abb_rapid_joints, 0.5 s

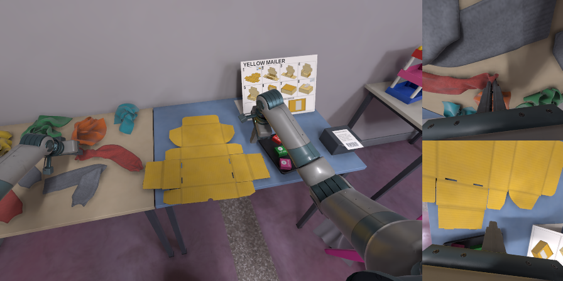R joints 36 24 -19 87 28 -101 -69, 701 -330 857, 24 -2 -97, 97 -9 24, 0. L joints 52 38 -56 55 53 -45 15, 840 444 804, 57 -1 -82, 0 100 0, 4. Torso joints 788. Base. Camera 135 -16 1513, 67 -15 -73, -21 -98 0
T_ROB_R: MoveAbsJ [35.6,24.0,-19.0,87.2,27.7,-100.8,-68.6], vmax, fine, tool0;
T_ROB_R: g_MoveTo 0.0;
T_ROB_L: MoveAbsJ [51.6,37.5,-56.0,54.8,52.8,-45.3,14.9], vmax, fine, tool0;
T_ROB_L: g_MoveTo 4.1;
Set_torso [788.3];
Set_base [0.0,0.0,0.0];

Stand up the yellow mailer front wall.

T_ROB_R: g_MoveTo 0.2;
T_ROB_L: MoveAbsJ [53.0,37.6,-54.5,48.1,58.5,-43.8,5.7], vmax, fine, tool0;
T_ROB_L: g_MoveTo 0.0;
